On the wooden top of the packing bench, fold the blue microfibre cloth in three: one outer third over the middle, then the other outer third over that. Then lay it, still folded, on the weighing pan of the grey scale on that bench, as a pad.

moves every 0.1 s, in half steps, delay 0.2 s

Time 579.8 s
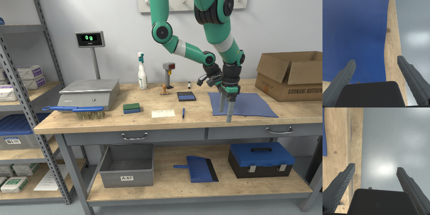C527 R568598413500600500503500400080e536494383 L583597451548588501502500400080e501512449

hold
R502502500500500498500 L498500498
R504502500502500496500 L494500494500500502500
R508506500502500494500 L488500491500500504500
R510508498504500492496 L483500487500500506496
R516510497505500488500 L477500483500500506500
R516512493507500482485 L471498477500500508483
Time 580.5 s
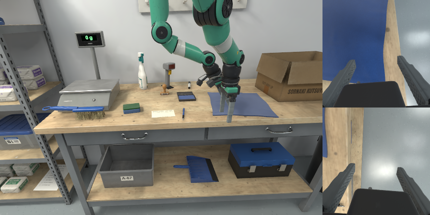C527 R568599413502600500503500400080e535495382 L582597450547588501502500400080e500512449

R515514479507502476500 L455498470503498512500
R508516458505502470479 L436496463505496514479
R495514430502502466500 L426492457506494510500
R482506409502502462487 L428486457506494500487
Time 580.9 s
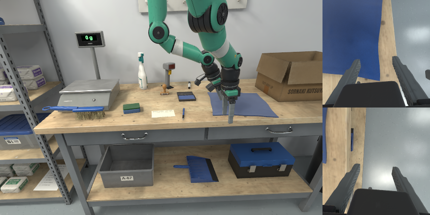C527 R571601412512599504503504400061e530500377 L577597446543590502503501400061e497512449

R467496395502504462500 L436486463506496494500
R457486390500502466500 L439490471504496490500
R451480390499502470500 L443496479502498490500
R447474392497502474500 L447500484499500488500
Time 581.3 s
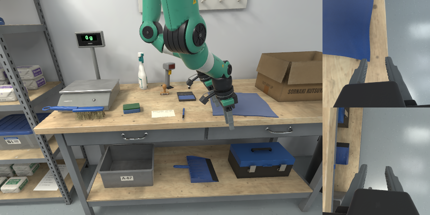C527 R569602398532594505502505400034e512510359 L565595439541591507506505400034e488511453

R445474398495502478500 L455500486497504488500
R446474408493500484500 L463500484493506488500
R456478426493500488500 L475500483491508488500
R467484445496500492500 L483502485492506492500
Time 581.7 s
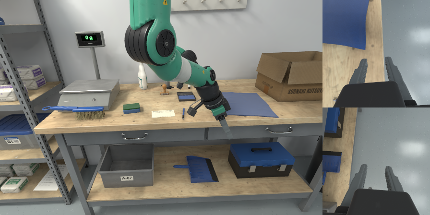C527 R559598379547588504502503400034e493511341 L555594435547588508507505400034e483509460

R480490467498500494500 L490502490496504494500
L496500494498502498500
L498500498
hold
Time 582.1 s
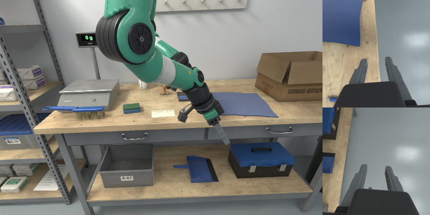C527 R553595368552586501502500400034e484508332 L551595433552586502503500400034e481508465

hold
hold
B502498504
B505496512
B508492520
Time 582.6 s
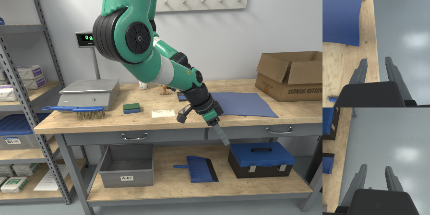C527 R553595367552585501502500400034e484508331 L551595432552585501502500400034e481508465

B512489528
R500500498 B515487535
B518485543
B521482550
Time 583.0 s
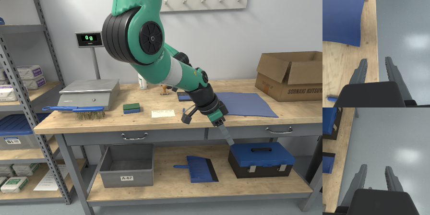C527 R557595367552585504507500400034e491508328 L552595432552585504508500400034e481508461

B524479556
B527477562
B530475568
B532474573
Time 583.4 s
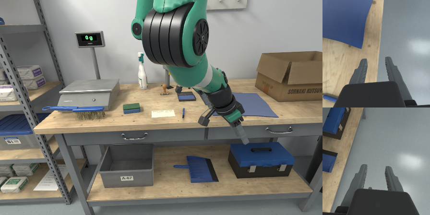C527 R570595369551585511521500402034e509508320 L556595432551585511521500402034e481508451

B533473577
B535472580
B537471583
B538470585
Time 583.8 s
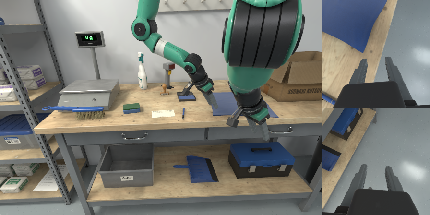C527 R588595374548585521541500409034e539508314 L561595433547585521541500409034e484508436

B538469587
B538469587
B538469587
B538470586
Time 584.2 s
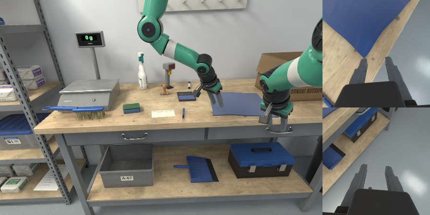C527 R608595385541585532562500421034e575508315 L567595436541585532562500422034e492508420

B537471585
B536471582
B534472579
B532473574
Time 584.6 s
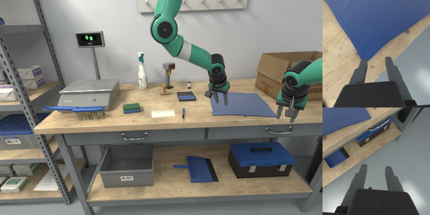C527 R625595400532585542579500439034e610508324 L573595440531585541580500440034e504508406

B530475570
B528477565
B526479560
B523481553
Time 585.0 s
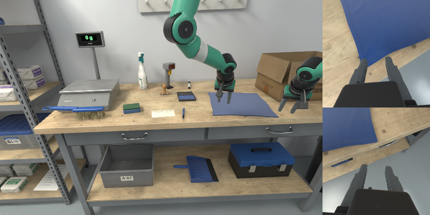C527 R636595417522585548591500458034e638508340 L577595444522585547591500458034e516508396

B520483546
B516485539
B513488532
B510491524
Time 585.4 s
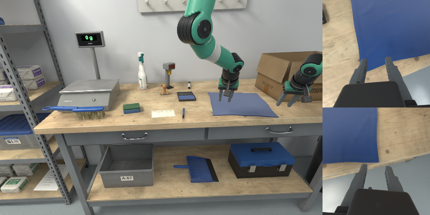C527 R641595431514585550596500473034e656508355 L579595448514585550596500473034e527508391

B507494516
B503497508
hold
hold
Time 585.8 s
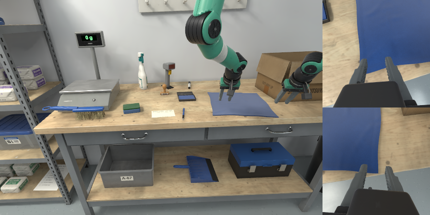C527 R643595437510585551598500480034e663508362 L579595450510585551598500481034e532508389

hold
hold
R500506500e500506500 L500506500e500506500
R500520500e500520500 L500520500e500520500
R500536500e500536500 L500536500e500536500
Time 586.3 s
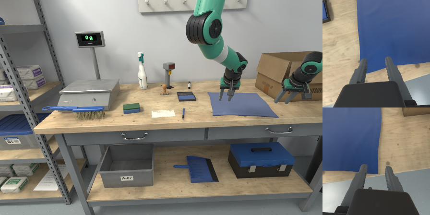C527 R643595437510585551598500481034e663508363 L579595450510585551598500481034e532508389

R500542500e500544500 L500542500e500544500
R500534500e500536500 L500534500e500536500
R500518500e500520500 L500518500e500520500
hold
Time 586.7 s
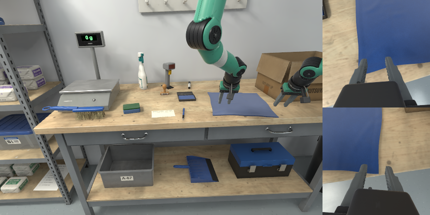C527 R643600438510585551598500481034e663513363 L579600450510585551598500481034e532513389

hold
R491512506504498499500 L491512498504500499500
R483522513508498498500 L482522496508498498500
R477536516512496497500 L474536495514496498500
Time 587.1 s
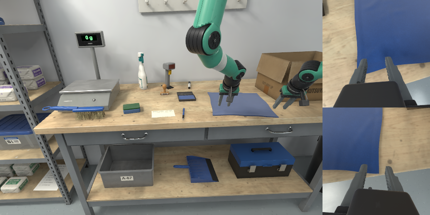C527 R643602437510585551598500481034e664515363 L579602450510585551598500481034e532515389

R477542516514496498500 L474542495516496498500
R483544513514496498500 L480544495516496498500
R488542508514496498500 L486542495512498497500
R493536504512498499500 L493536498510498497500
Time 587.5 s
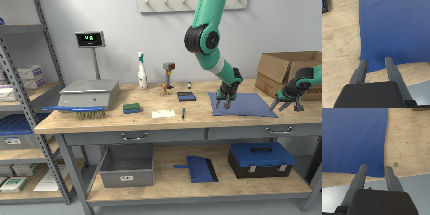C527 R640607440510582557598500482034e662517369 L575607449509582557599500483034e532515391

R496530501508498500500 L498530499508498498500
R498518501 L500518500
hold
hold
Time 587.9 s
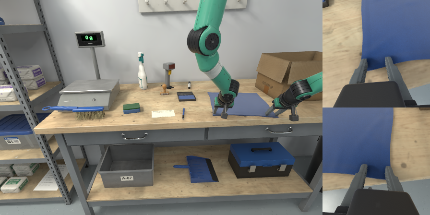C527 R638614441510577563599500484034e659518376 L574614449510577563599500484034e535517396

hold
R499508498498500501500 L499508498
R498506499498500501490 L499506498498498501490
R496504499498500501490 L502506499498498501490
R494504500498500501490 L506506498498500501490
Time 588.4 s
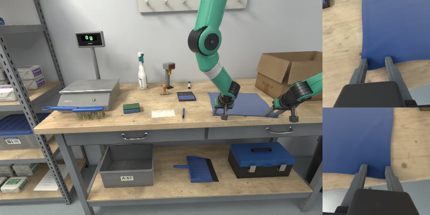C527 R638614441510576564599500484034e659518376 L574614449510576564599500484034e535517397

R494506500498500501490 L508506498498500499490
R496506499498500501490 L507506496498500499490
R494506500498500501490 L507506496498500499490
R496506499498500501492 L507506496498500501492
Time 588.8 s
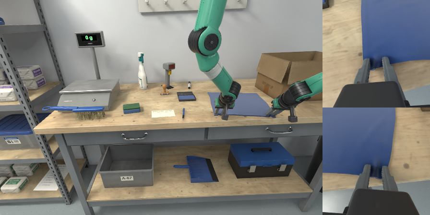C527 R637614442510576564599500485021e658518377 L574614449510576564599501484023e535517397

R498506499498500501494 L505506497498500501493
hold
hold
R502494499496502499500 L499494498494498502500
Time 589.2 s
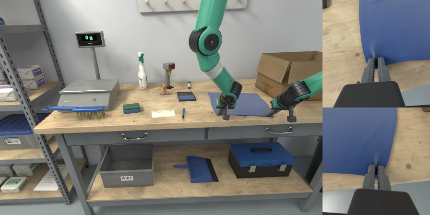C527 R636614442509576565599500485005e658519377 L576614449510576564599500484006e536517398

R501480502492502500500 L501482502490498501500
R503460510486502502500 L500460508486498502500
R503444518480500503500 L503444518482500503500
R505436534476500504500 L504436532478500504500
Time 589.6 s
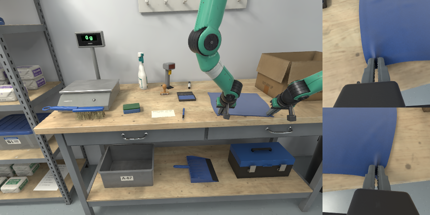C527 R636613442510577563599500485005e659518376 L576613449509577563599501485005e535517397

R507438548476500504500 L509440547476500502500
R509452564482498503500 L511452565478502502500
R510468574488498501500 L514466575482502503500
R511486580492498500500 L514486581488502503500
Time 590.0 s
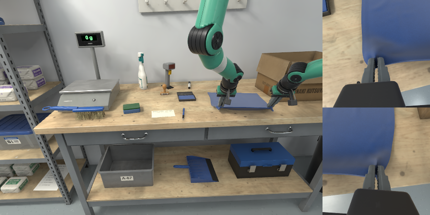C527 R637602447508585552599500484004e658518370 L576603453507585552599500486005e535516387

R512502584492500500500 L514502583492500502500
R512518582488500501500 L514518581490500503500
R511528578482500503500 L513528579488500503500
R509536572476500502500 L513534571483500505500
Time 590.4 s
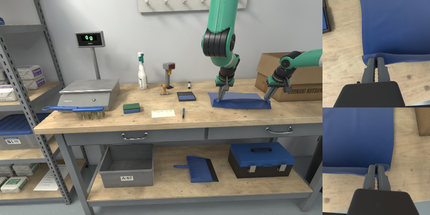C527 R639599460507588546599500485004e652519379 L579599467507589544599500485005e546518392

R507538564470500504500 L513538563480500503500
R505534550466500505500 L511534547480500503500
R503526534466500505500 L507526533484500502500
R504522522472500505500 L503520520486500502500
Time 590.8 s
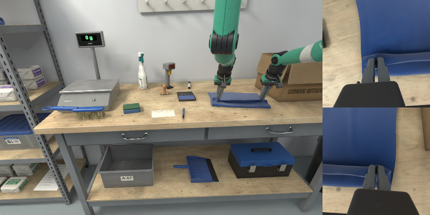C527 R640605474506594534599500485004e647517400 L581605480505593536599500485005e555519409

R502516514482500503513 L502516516486500502513
R506508507 L499510511
R508504500496500501531 L493504506494500502525
R512502497 L488502501498500501500
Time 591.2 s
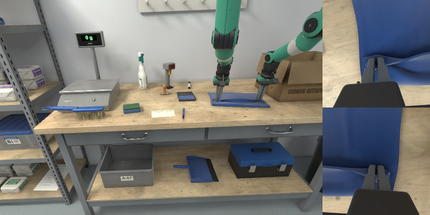C527 R641609479503598518599500485004e645508422 L582609485504596527599500485010e560516421

R512500497 L488500501
R508494500502500499500 L492494502504500499500
R504490499506500498500 L496488501508500498500
R503484503514500496500 L499484504512500499500
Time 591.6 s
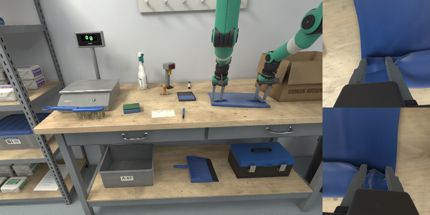C527 R643609479502599516599501485035e646507425 L581609486504597524599500485035e560516424

R502478506524500496500 L500478508516500498500
R503464512532500496500 L502464514520500497500
R504446522536500495500 L504448522524500496500
R507428542536500495500 L508428544528500497500
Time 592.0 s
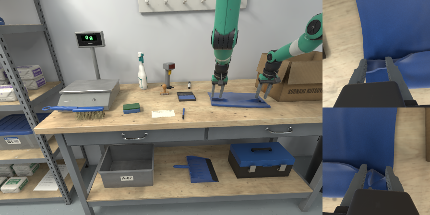C527 R643607480503597523599500485035e647512416 L580607487505595530599500485035e559517419

R510416561536500495500 L511418565530500496500
R515416579532500496500 L513416586528500497500
R518422588526500495500 L513422596524500496500
R520432596518500497500 L515432604518500497500
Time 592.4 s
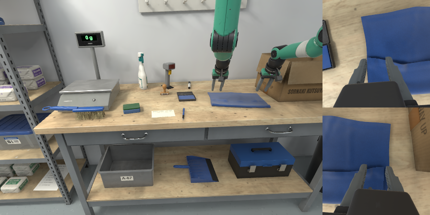C527 R644595486506590543599500485035e648516403 L581595493507589545599500485035e556518413

R521440600512500497500 L516440605514500498500
R519450594 L514452600
R516460583500500500500 L514460590
R513472563 L510472568500500500500
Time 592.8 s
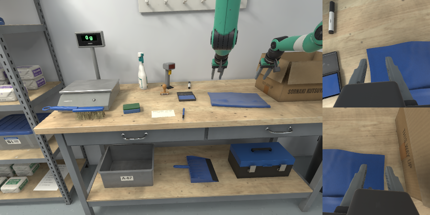C527 R648583502508584554599500485035e648514410 L584583511509583555599500485035e559517421

R510482543 L507482548498500501500
R504490522 L504492524
R501496510
hold
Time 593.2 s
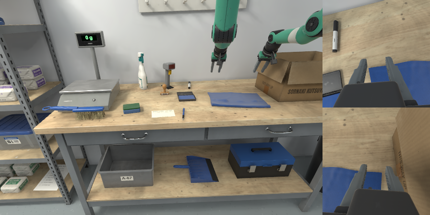C527 R650577514508584554599500485035e648508423 L586577524509582556599500485035e562512433

hold
L500500500
hold
R500508500e499510496 L500508500e500510500
R500522500e499524496 L500522500e500524500
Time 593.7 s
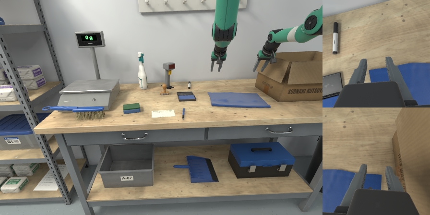C527 R651576516508584554599500485035e648508424 L586577526508583556599500485035e563511435

R499540498e499542498 L500540500e500540500
R499554498e500550500 L500554500e501548502
R500564500e499552502 L500562500e501550502
R500562500e499550502 L500562500e501552502
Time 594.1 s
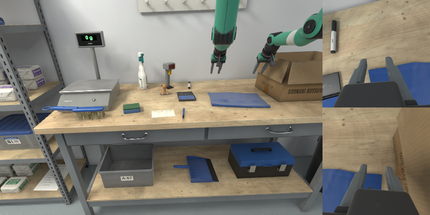C527 R650581516508584554599500485035e648511424 L586581526508583556599500485035e563515435

R501558502e501550502 L500558500e501552502
R500554500e500552500 L500554500e500552500
R500552500e499552498 L500552500e500552500
R500550500e499552498 L500550500e500552500
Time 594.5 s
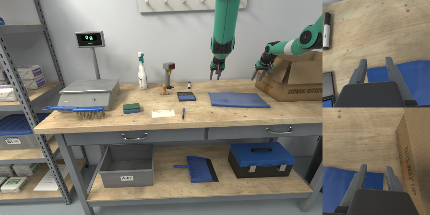C527 R650592516508584554599500485035e648520424 L586592526508583556599500485035e563524435

R500550500e499552498 L500550500e500552500
R500544500e499554496 L500544500e499552498
R500530500e500548494 L500532500e499546496
hold
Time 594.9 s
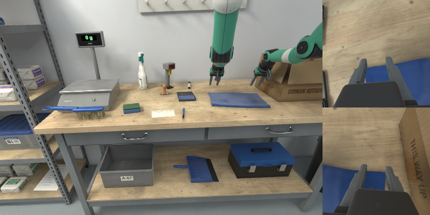C527 R650601516508584554599500485035e648529424 L586601526508583556599500485035e563533435

hold
hold
R500502500
hold
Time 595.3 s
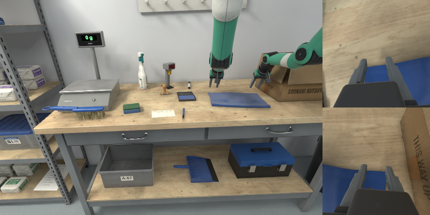C527 R650604516508584554599500485035e648535424 L586604526509583556599500485035e563539435

hold
R499514496498502501500 L497512490496500499500
R496528493494502502500 L495526481492500500500
R495542489490500501500 L492540477488500501500
R496546493488500501500 L493546481484500502500
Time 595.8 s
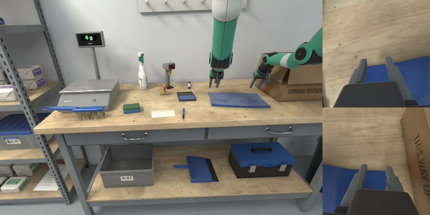C527 R650605515508584553599500485035e648535424 L586605525509583555599500485035e563539435

R497544495488500501500 L497544488486500502500
R498536499492500502489 L498536494488500501489
R496522499494500502500 L503522495
R493512498498500501477 L505510497496500501477
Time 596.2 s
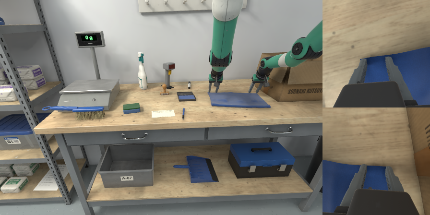C527 R650613514508588548599500484035e648531430 L585613522508588548599500485035e563537437

R493506496 L507506496
R492506494498500501493 L509506494498500501490
R491506496498500501494 L507506494498500501490
R493506496 L507506494498500501494
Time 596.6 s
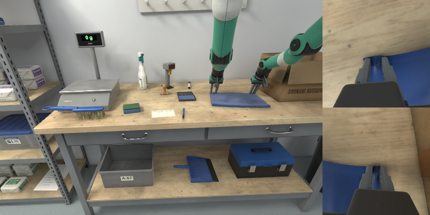C527 R649614515507588547599500484007e647528433 L586614522508588546599500485014e564536440

R495506495 L505506495500500500493
L501506496500500500494
hold
L498506494498500501500
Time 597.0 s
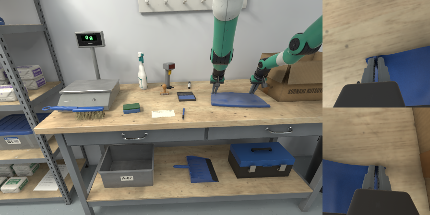C527 R648614515507588547599500484006e647527434 L587614522507588546599500485006e565536440

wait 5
R498494492500500500500 L498494494502500499500
R497480490504500499500 L498480492508500498500
R496460485514500498500 L497462488518500497500
R497442480524500498500 L498448484526500497500
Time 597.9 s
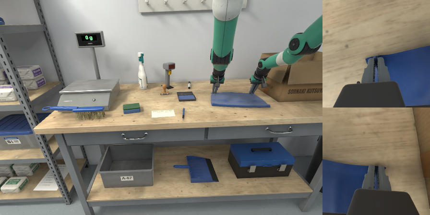C527 R647614515508588547599500484006e646528434 L587614522507588546599500485005e565536439

R496434468530500496500 L495438472530500496500
R494432454534500495500 L493436460530500496500
R490438441531500494500 L490442449526500495500
R489450428528500495500 L492454438522500496500
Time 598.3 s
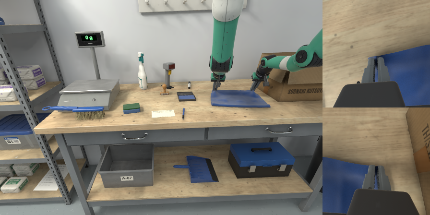C527 R647605511509582556599500485005e647538418 L587606519509582557599500485005e561542428

R486468419522500496500 L490470430516500498500
R487484414516500498500 L490484426514500498500
R487500412512500499500 L488500425512500499500
R485512415510502499500 L490512424514500498500
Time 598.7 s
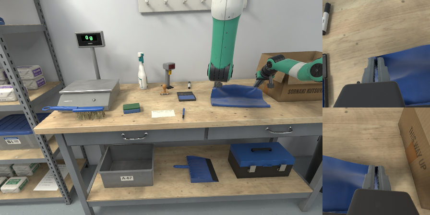C527 R645596500511571569599500485005e648545397 L585597508511573568599500484005e556546411

R486526417512500499500 L490522426518500497500
R485534421516500498500 L491530428520500497500
R487544429518500497500 L491538434520500497500
R487546437518500497500 L492540440518500497500
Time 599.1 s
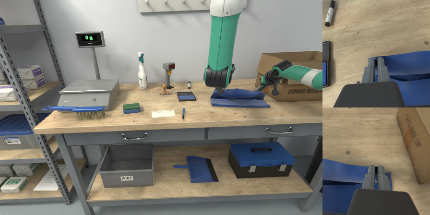C527 R642597485512566574599500484005e651547381 L583598495511567574599500485005e549546396

R489540453516500498500 L496536454514500496500
R493532467512500499513 L497528468510500497513
R500518484 L496516485506500498500
R508510492502500499529 L492508494504500499530
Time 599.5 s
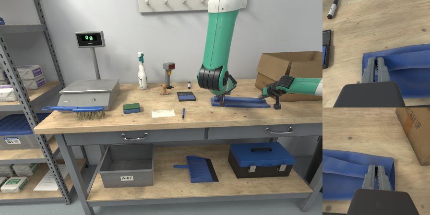C527 R640605473513558581599500484005e656546372 L582605484512558580599500485005e542545389

R511502495 L490502501
R512500497500500500505 L488500501500500500514
R509492495496500501500 L489492499496500501500
R504484493492500502511 L492484494490500503511
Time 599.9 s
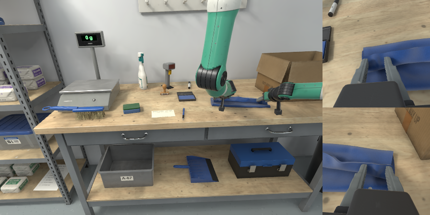C527 R641607471513555582599500484035e657545371 L581607482513556582599500485035e541544388

R502474491482500503500 L495474491482500503500
R500468494476500504504 L499468490476500504504
R499466504474500505500 L505468497472500503500
R500470515478500504500 L509472504472500503500
